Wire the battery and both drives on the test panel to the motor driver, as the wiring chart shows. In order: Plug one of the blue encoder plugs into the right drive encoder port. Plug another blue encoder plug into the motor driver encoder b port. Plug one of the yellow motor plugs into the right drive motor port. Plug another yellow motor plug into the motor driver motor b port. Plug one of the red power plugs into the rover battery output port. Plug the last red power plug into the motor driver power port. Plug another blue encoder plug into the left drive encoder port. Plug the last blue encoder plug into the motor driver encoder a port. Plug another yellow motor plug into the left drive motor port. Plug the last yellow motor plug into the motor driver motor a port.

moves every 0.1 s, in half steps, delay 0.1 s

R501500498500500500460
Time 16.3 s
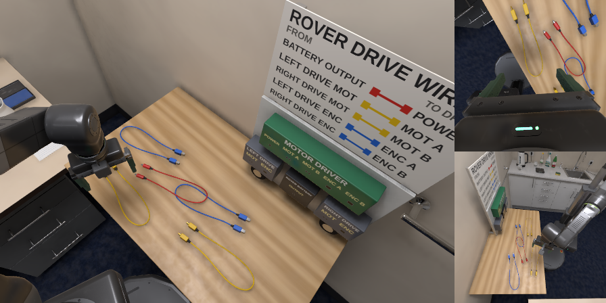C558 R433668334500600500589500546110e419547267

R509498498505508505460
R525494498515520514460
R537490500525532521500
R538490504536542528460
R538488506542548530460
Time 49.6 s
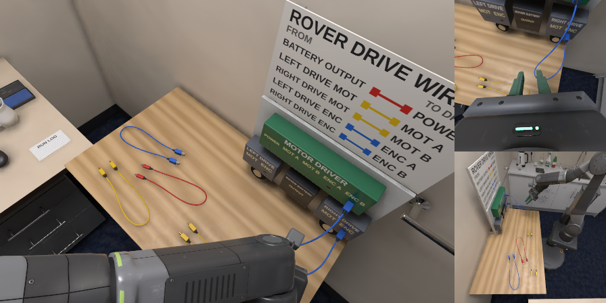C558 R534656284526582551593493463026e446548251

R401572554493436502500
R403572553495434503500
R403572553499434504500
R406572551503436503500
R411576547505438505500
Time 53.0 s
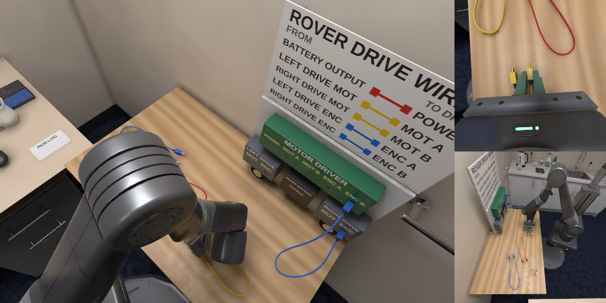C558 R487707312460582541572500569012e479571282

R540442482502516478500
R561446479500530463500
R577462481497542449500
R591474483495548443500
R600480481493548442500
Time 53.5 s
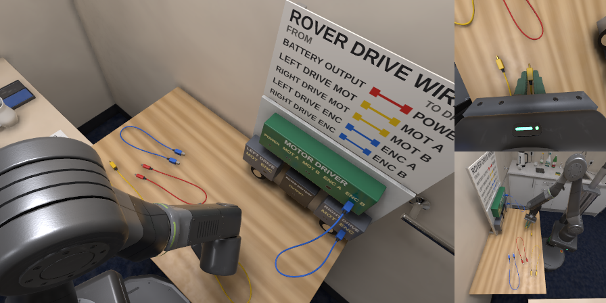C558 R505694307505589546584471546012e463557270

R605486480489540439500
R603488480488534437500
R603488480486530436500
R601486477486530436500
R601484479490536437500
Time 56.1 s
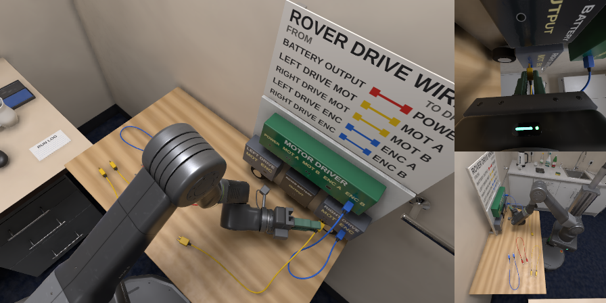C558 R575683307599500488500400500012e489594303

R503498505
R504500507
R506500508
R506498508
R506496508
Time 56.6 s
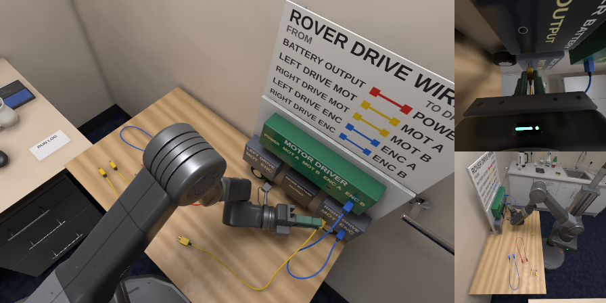C558 R576683308599500487500400500012e489595304

R511496511500498500500
R515498514
R500500500500500500500
R499498502500498500500
hold
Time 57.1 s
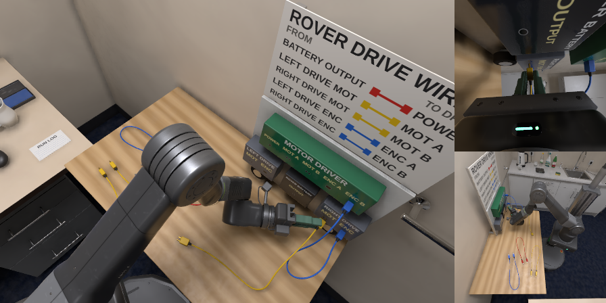C558 R576684308599500486500400500012e489595304

hold
hold
hold
R497496495501496498500
R495496488
R493496481
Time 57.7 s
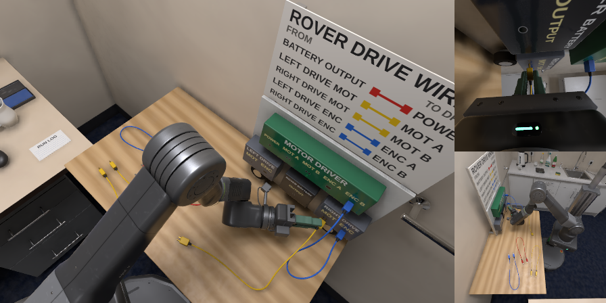C558 R576684308599500488500400500012e489594304

R494496482
R497498489
hold
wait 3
R499498498
hold
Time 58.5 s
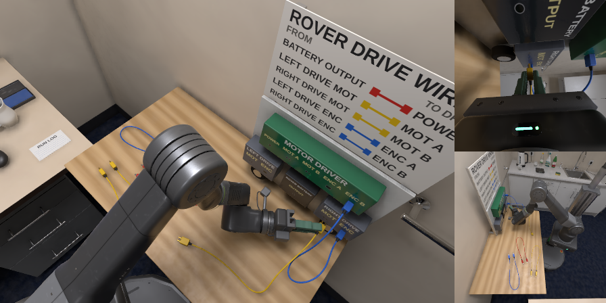C558 R575683305599500488500400500012e489594302

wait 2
R496498501
R495498505
R496498507500502500500
R498498508
R500500506
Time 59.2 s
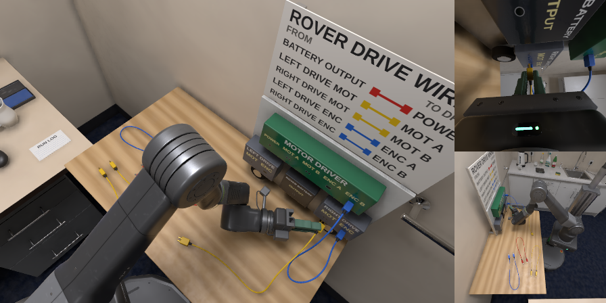C558 R575683306599500488500400500012e489594303

R503500505
R504498507
R506498508
R506498508
R507498506
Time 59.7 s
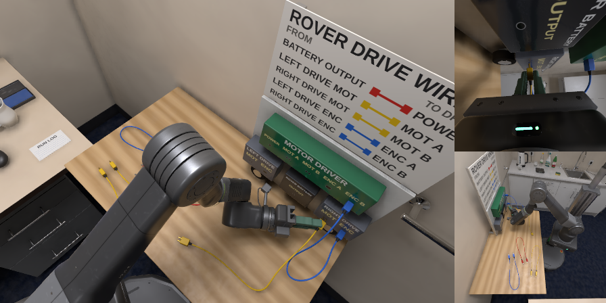C558 R576683308599500487500400500012e489594303

R506498508
R510498509
R511498511
R511498511
R515498514
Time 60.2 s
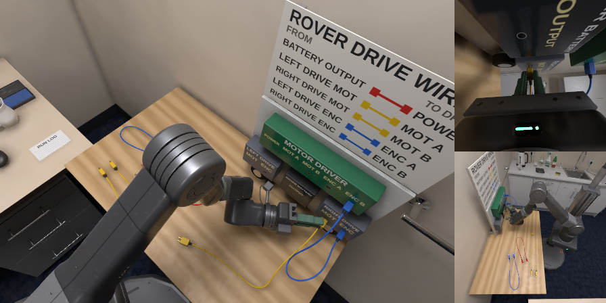C558 R577683309599500487500400500012e489595304

R517498515
R498498499500500500500
R500498500500498500500
hold
hold
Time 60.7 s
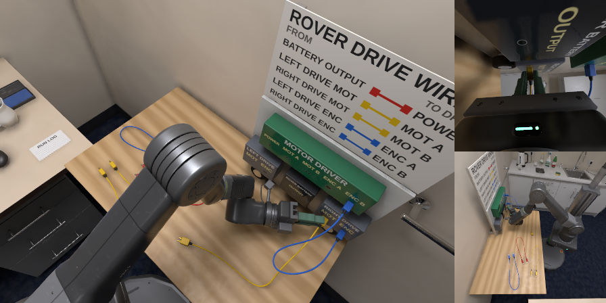C558 R578683310599500487500400500012e489595304

hold
hold
hold
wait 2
R499498498502498501500
R497498495
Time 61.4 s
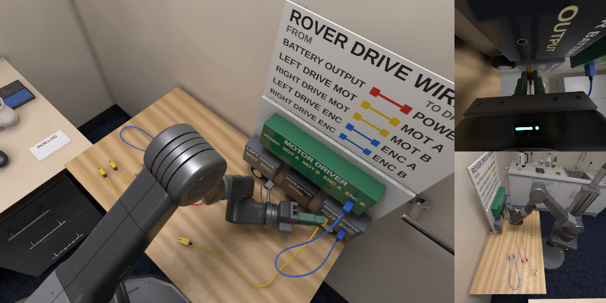C558 R578683310599500487500400500012e489595304

hold
hold
R498498499500500500500
hold
hold
hold
R498498499500500500517
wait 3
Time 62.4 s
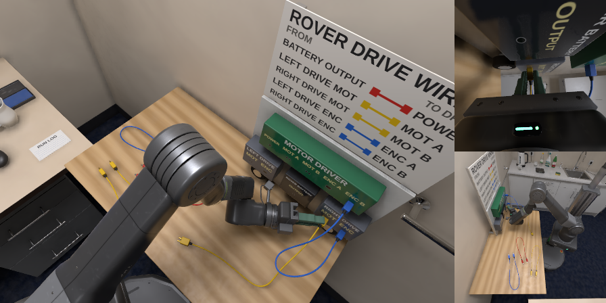C558 R578683310599500488500400500015e489595304

hold
hold
R494498498
R482498497
R465500499
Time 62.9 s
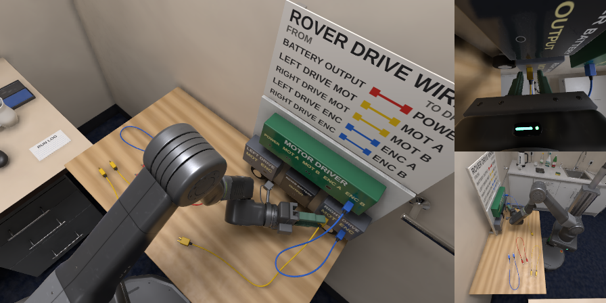C558 R578683310599500488500400500029e489595304

R444500500497498503500
R431502496492492514500
R423506488487480534500
R420510483482468551500
R419510485480462559500
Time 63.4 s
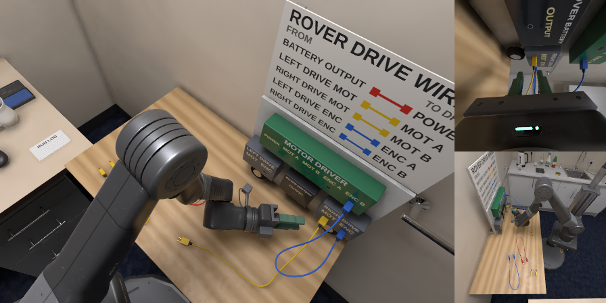C558 R559685308597523501522403511029e478580299

R418512489482458559497
R413512491485454558500
R408510494488454559497
R408508494499462560497
R409506492507470560500
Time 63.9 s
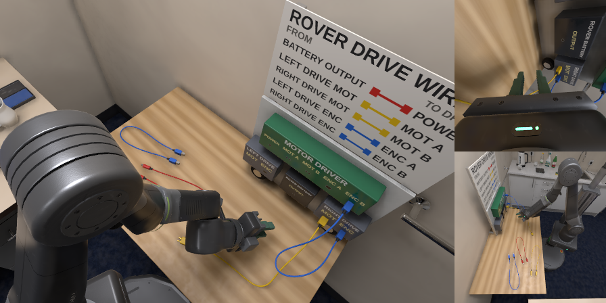C558 R535688305565570529559429538026e463560277

R409504492511474561500
R407502492509470560500
R407500492503458557500
R407500492498448553500
R409502490497444551500
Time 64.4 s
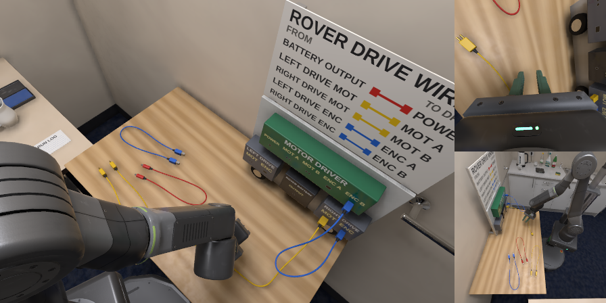C558 R513689303515589544573460555026e459555267

R411506491497444551500
R416512490496444553500
R423520492496448553500
R435534495495458548500
R449542499495470536500
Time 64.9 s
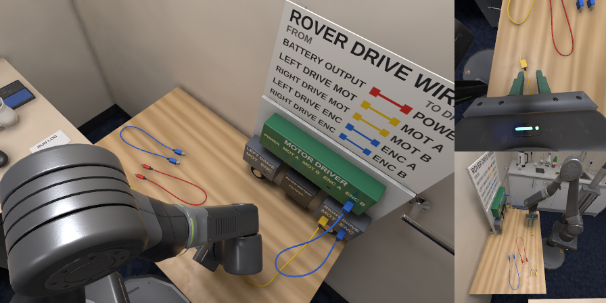C558 R490692300454582532548492587026e470561271

R468538502497486518500
R482526504498496506500
R493512502
hold
R500500500
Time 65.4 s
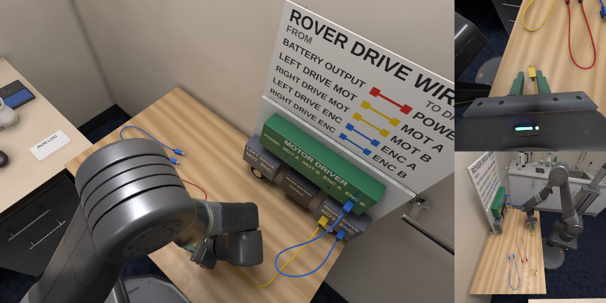C558 R484699300441576525539500592026e480570279

hold
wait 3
R497506503501496498508
R494516507501492498500
R489528510500488500500
R487534509500486500500
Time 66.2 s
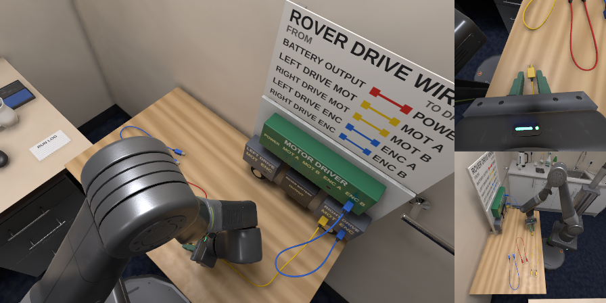C558 R484702301440577523536500593029e480571280

R486530507
R489522503
R492514500
R496508501
hold
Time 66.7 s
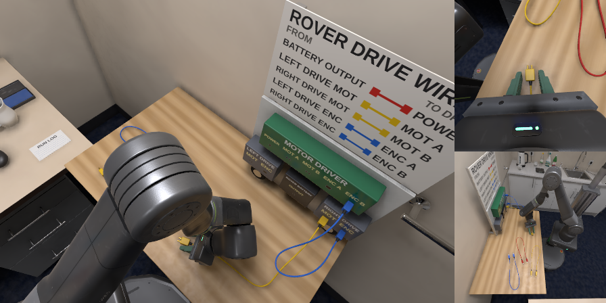C558 R481709303439577520531500595034e484576286

R498500499
R498500499500500500466
hold
R498500499
hold
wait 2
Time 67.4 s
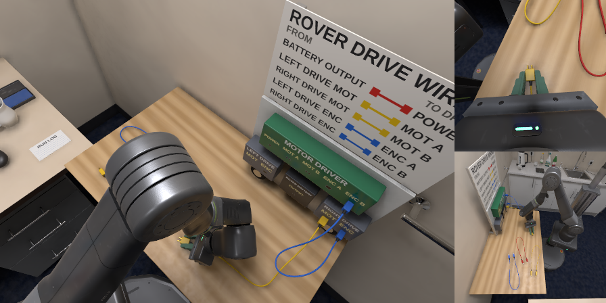C558 R481709303439577520531500595019e484576286

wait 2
R502488499
R509472496
R522448495500508500500
R535430499500518500500
R550422505500542500500
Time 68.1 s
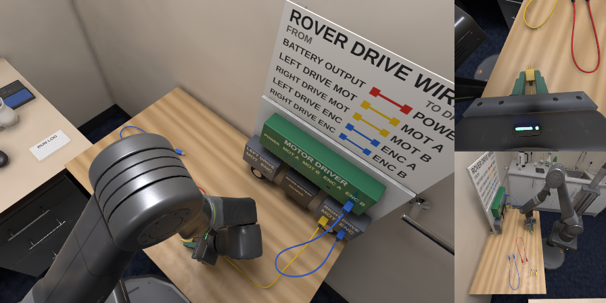C558 R485701302440577523535500594019e481572282

R563424513500564500500
R572428517500574500500
R575432520500576500500
R579434523500578500500
R581436522500578500500
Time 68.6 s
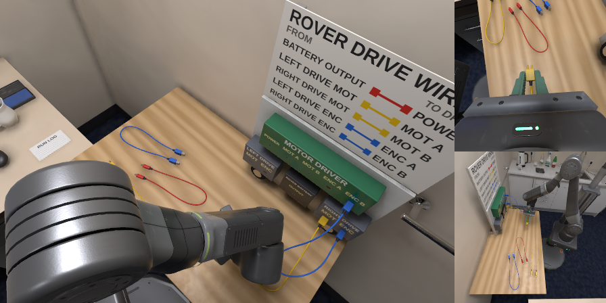C558 R506679307468577555587501549019e469559265

R582438520501576498500
R582438518501576498500
R583438516500576500500
R581440513500576500500
R579444515499574498500
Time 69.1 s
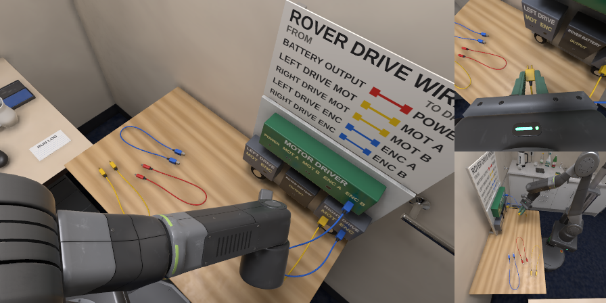C558 R527664311508577563599501487019e458553260

R574448516499568498500
R568456518501560498500
R562464523501550498500
R558474532499534498500
R552484539498518499500
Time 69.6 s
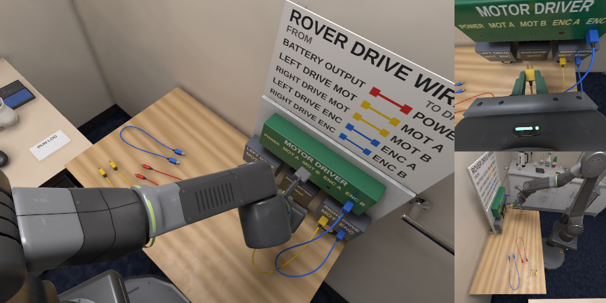C558 R546652316540577550577501437019e451551262

R535492532
R519496522
R506498510501500498500
R501500504
hold
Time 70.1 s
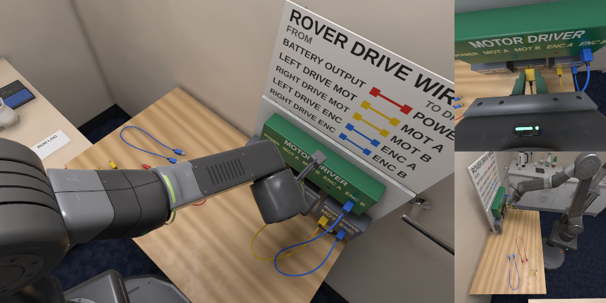C558 R553651323543577547574500433019e456553267

hold
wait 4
R499496502
R503494505502500499500
R505494505
R505494505501500498500
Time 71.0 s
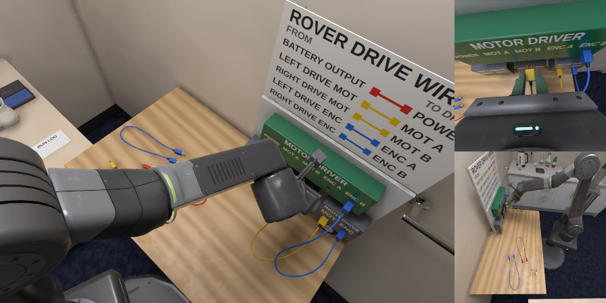C558 R554650323543577548574500433019e456554267

R503494505501500498500
R502494507
R504494507
R504496507501500498500
R504498507
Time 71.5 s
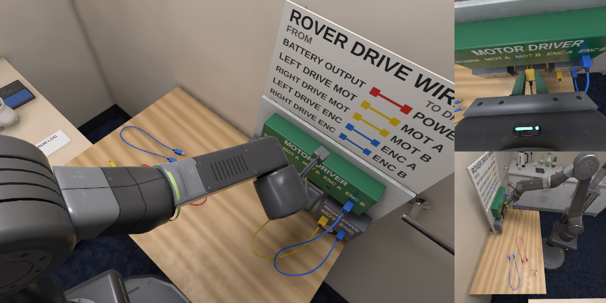C558 R556649325544576548574500433019e457554268

R504498507
R504498507
R504500507
R506500508
R508500510
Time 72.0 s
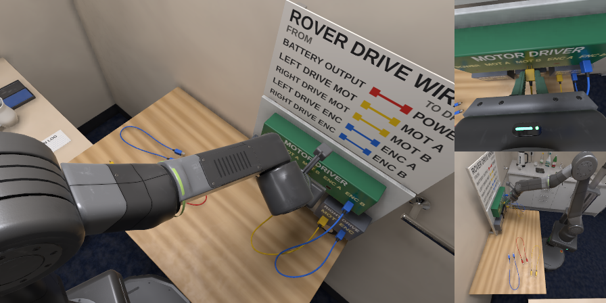C558 R557649327544576548574500433019e458555269

R510502511
R511502513
R512502516
R514502516
R499500502500500500500
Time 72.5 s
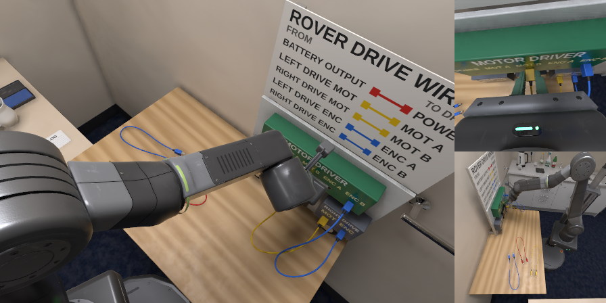C558 R559649328544576548574500433019e459556271

hold
hold
hold
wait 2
R499502502502500499500
R498502499
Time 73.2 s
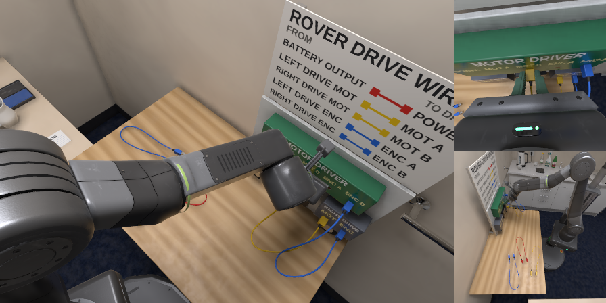C558 R559649328544576548574500433019e459555270

R497502497
R495502497
hold
hold
R498498499500500500500
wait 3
R496498499500500500517
hold
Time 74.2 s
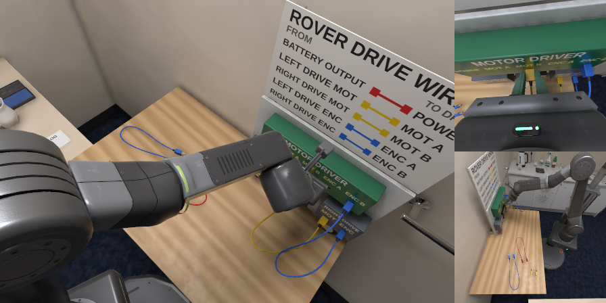C558 R559649328545575549574500432019e459555270

hold
hold
R497496497
R490490491
R480482480
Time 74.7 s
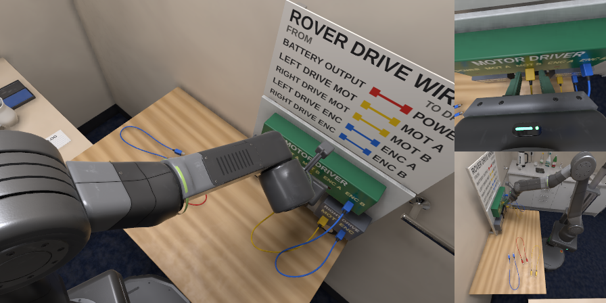C558 R558649328545575549574500432036e458555270

R466472464499500502500
R452468448
R432476430
R418486418500498500500
R410498420500494500500
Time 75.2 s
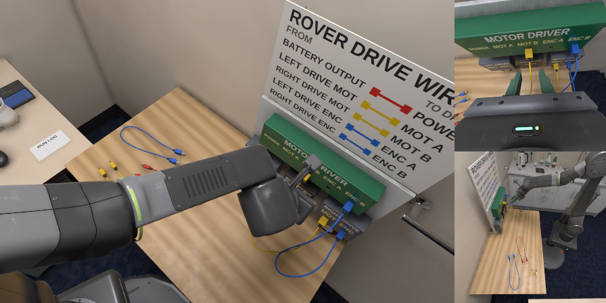C558 R543642312544575549574500433036e442548257

R401510438498484499500
R389528474498466499500
R384540515498450501491
R393548552499440502500
R399552575499438502500
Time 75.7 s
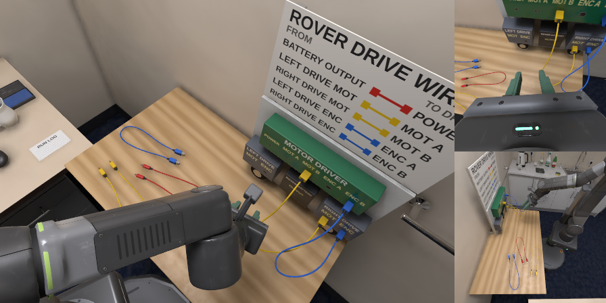C558 R518649306529575559590499456036e431545250

R406554582500436500500
R405554584500436500500
R406554582499436502500
R406552581499436502500
R406552581500438500500
